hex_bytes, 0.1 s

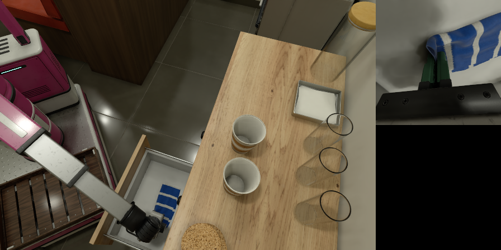R -130 1104 93, 8 97 23, 33 -24 91, 3. Camera 1467, 0 89 46, 100 0 0

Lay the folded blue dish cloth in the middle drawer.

800800800800800800AEF
